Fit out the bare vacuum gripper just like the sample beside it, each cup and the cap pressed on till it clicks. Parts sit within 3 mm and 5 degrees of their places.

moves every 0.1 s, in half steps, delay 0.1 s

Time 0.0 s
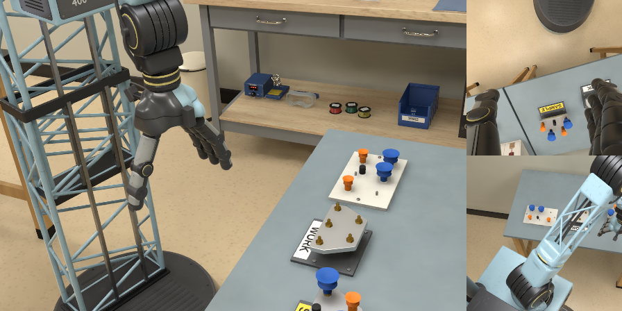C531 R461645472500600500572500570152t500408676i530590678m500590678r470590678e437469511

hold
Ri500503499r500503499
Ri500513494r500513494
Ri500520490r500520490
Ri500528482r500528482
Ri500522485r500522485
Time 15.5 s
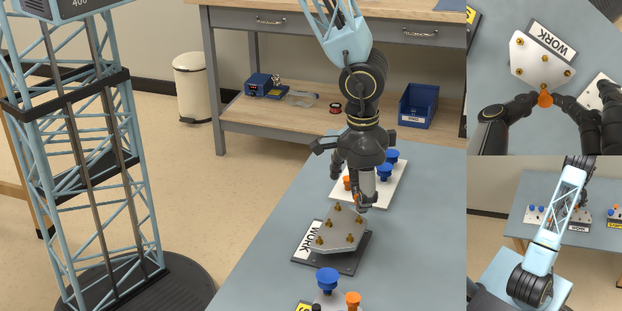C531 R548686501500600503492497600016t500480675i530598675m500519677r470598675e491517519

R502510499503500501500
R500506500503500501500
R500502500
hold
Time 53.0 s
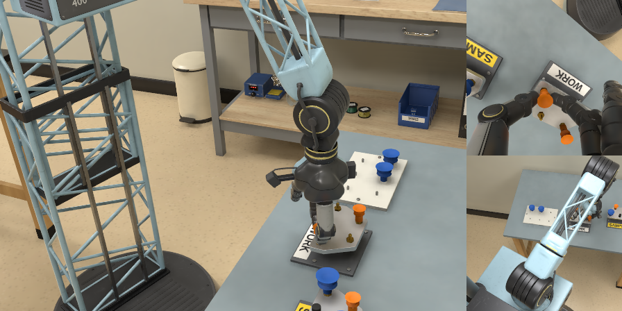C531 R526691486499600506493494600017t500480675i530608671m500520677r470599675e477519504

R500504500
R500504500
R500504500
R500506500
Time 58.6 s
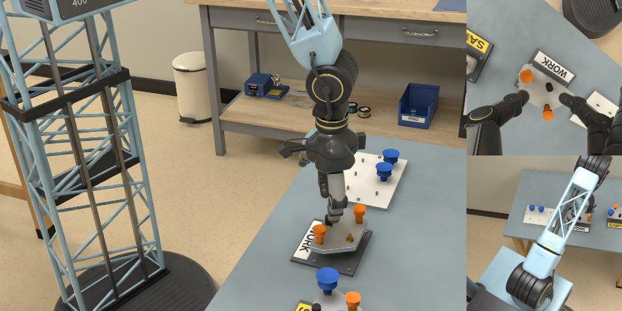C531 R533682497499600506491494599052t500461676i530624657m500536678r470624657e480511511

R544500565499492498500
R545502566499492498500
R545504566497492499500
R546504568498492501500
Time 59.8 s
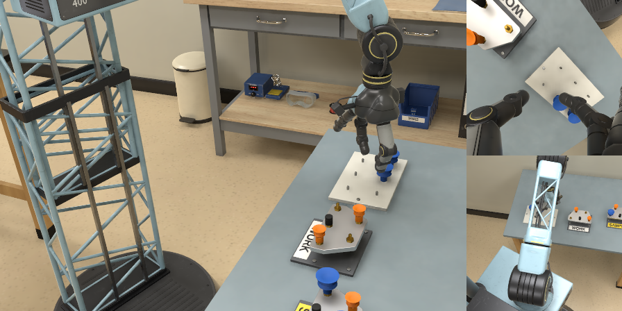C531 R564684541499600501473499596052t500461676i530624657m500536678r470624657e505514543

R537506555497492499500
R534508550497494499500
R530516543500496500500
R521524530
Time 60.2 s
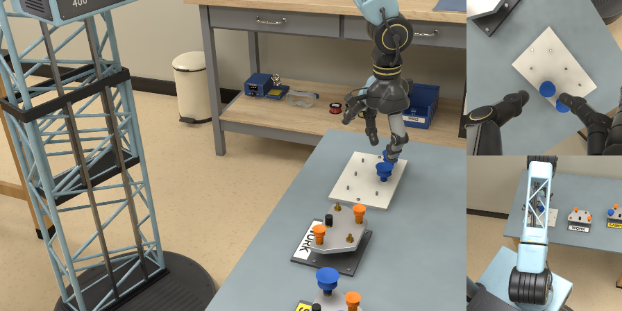C531 R572687554499600500468500595052t500461676i530624657m500536678r470624657e512518554

R508530511
R501532502
R499530498
R499522498499498498500
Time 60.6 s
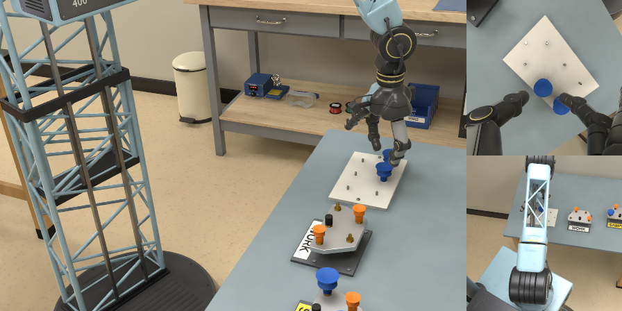C531 R574692556499600500468500595052t500461676i530624657m500536678r470624657e513523555

R497516499
R499508498
hold
hold
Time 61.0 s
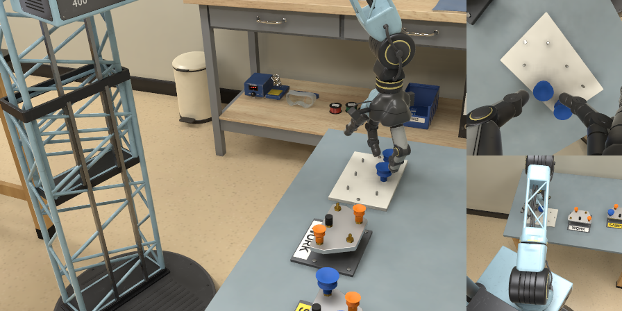C531 R574696555500600500467500594052t500461676i530624657m500536678r470624657e514526555

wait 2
R500500500
R500502500
R499506498
R497510499
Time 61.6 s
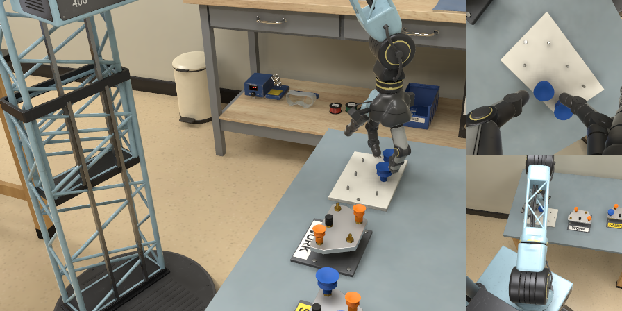C531 R574696555500600500467500594052t500461676i530624657m500536678r470624657e514527555

R497512499
R500512500
R500512500
R500510500
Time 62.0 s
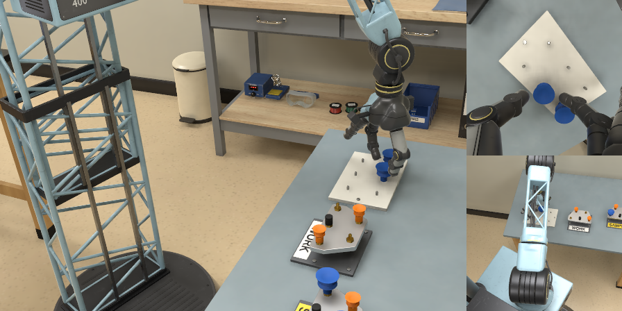C531 R573699555500600500467500594052t500461676i530624657m500536678r470624657e515529555

R499510498
R499510498
R499510498
R500510500
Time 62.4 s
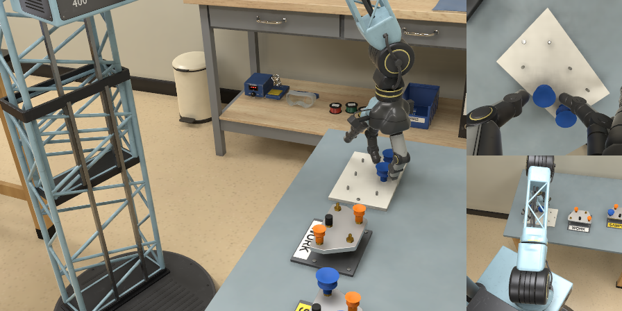C531 R573701555500600500467500594052t500461676i530624657m500536678r470624657e515531555

R498512501
R498512501
R499508498
hold
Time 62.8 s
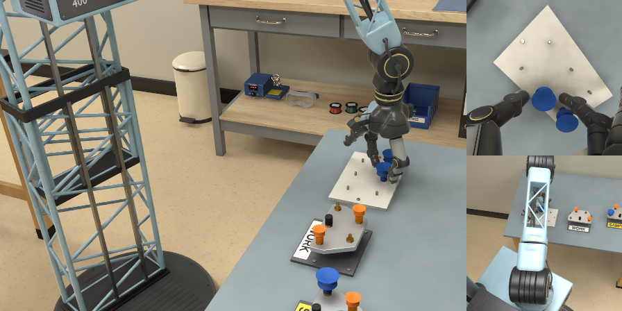C531 R573703555500600500467500594052t500461676i530624657m500536678r470624657e516533555

R500500500
R500500500
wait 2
Rt500501500
Rt500504500m500496500
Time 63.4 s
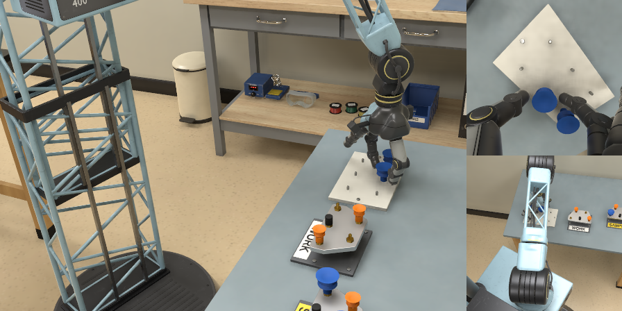C531 R573704555500600500467500594051t500462676i530624657m500536678r470624657e516534555

Rt500505500m500495500
Rt500505500
Rt500505500m500495500
Rt500505500m500495500
Rt500505500
Rt500505500m500496500
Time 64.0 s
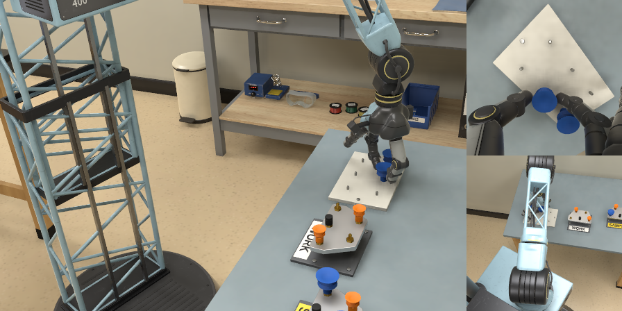C531 R573704555500600500467500594039t500468676i530624657m500530678r470624657e516534555

Rt500505500m500496500
Rt500501500m500499500
Rt500506498i500497503m500489497r500497503
Rt500512496i500493506m500479493r500493506
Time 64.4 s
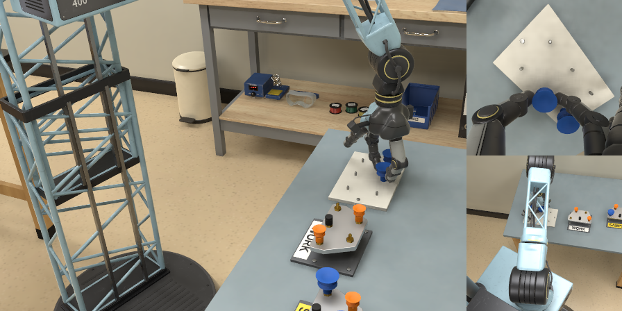C531 R573704555500600500467500594033t500472676i530624657m500528678r470624657e516533555

Rt500517494m500473490r500493506
Ri500492506m500475490r500492506
Rt500518494i500492506m500474490r500492506
Ri500492506r500492506
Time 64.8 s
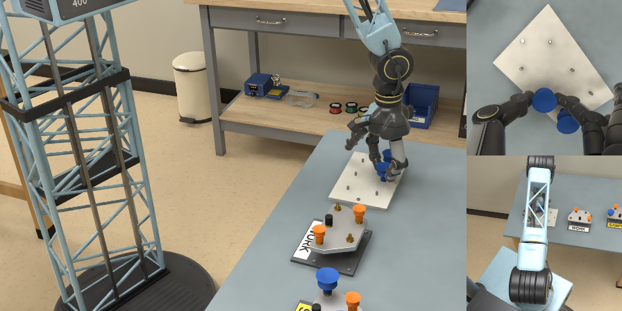C531 R573704555500600500467500594030t500473675i530617663m500525678r470617663e516534555

Ri500492505r500492505
Ri500492505r500492505
R500498500i500492505r500493504
R500494500i500492505r500493504
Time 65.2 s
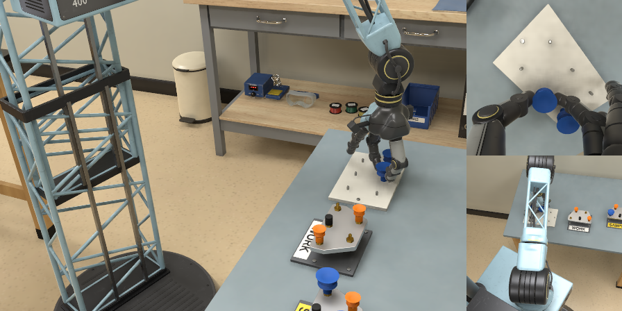C531 R573704555500600500467500594029t500473675i530608670m500525678r470607670e516534555

R500488500
R500482500i500496502r500495503
R500474500
R500468500
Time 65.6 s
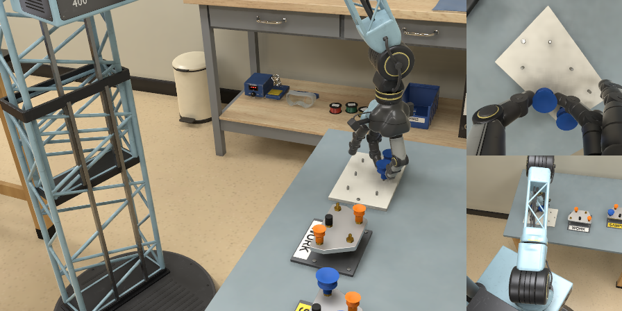C531 R574701555500600500467500594029t500473675i530600675m500525678r470600674e515530555

R500462500i500498501
R499456498
R499450498500502500500
R500444500e488452502
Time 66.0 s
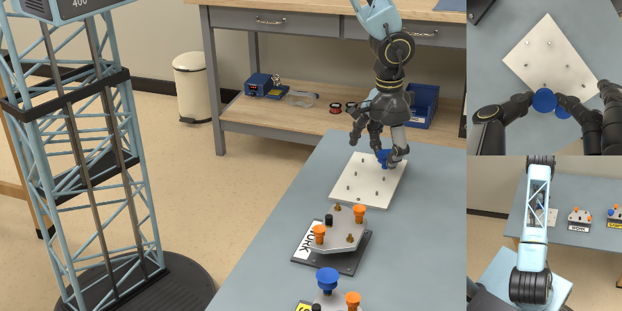C531 R574692555500600500467500594029t500473675i530598675m500525678r470599675e513522554

R495446487501504502500e484454495
R485454467501506502500
R474466448503508501500
R468474438502508499500
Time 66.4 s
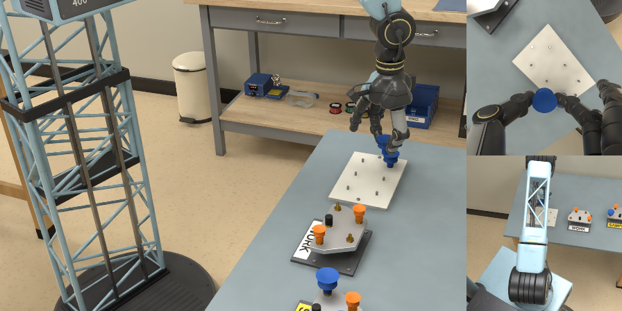C531 R571681550500600500470500596029t500473675i530598675m500525678r470599675e508513550

R467482431500508500500
R467486431501508502500
R466488430501508502500
R465490428500508500500
